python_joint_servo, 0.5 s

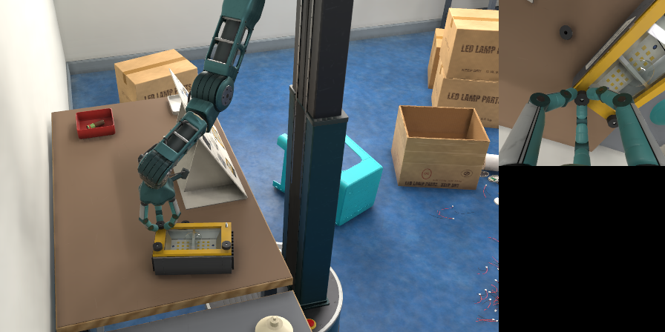R joints -46 33 46 -28 -108 -45, 406 263 96, 0 1 -100, 2 100 1, 18, tips 0 -17 153, 15 9 152, -15 9 152. Torso joints 844. Base. Camera 463 1443 1117, -20 -79 -58, -97 25 0
arm.servo_j([-0.796, 0.575, 0.805, -0.481, -1.882, -0.787])
arm.gripper.move(0.018)
arm.move_thumb(0.000, -0.017, 0.153)
arm.move_index(0.015, 0.009, 0.152)
arm.move_middle(-0.015, 0.009, 0.152)
torso.move(0.844)
base.move(0.000, 0.000, 0.000)

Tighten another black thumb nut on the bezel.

arm.servo_j([-0.646, 0.701, 0.563, 0.142, -1.946, 0.215])
arm.gripper.move(0.003)
arm.move_thumb(0.000, 0.001, 0.144)
arm.move_index(-0.005, -0.003, 0.140)
arm.move_middle(0.004, -0.003, 0.140)
base.move(0.000, 0.000, 0.001)
